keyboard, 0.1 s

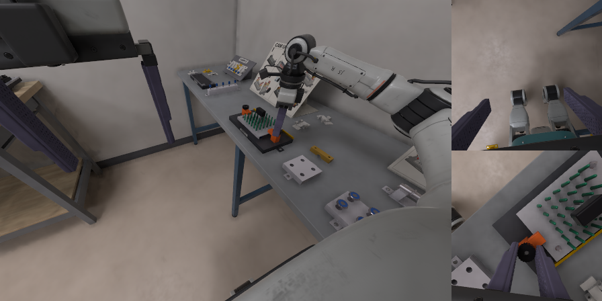R 195 333 472, 0 100 1, 37 -1 93, 30. L -159 154 175, 0 100 0, 90 0 44, 128. Base. Head -26 43. Camera 402, 0 68 73, 100 0 0

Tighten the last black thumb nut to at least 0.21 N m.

R> d1 e3 x8
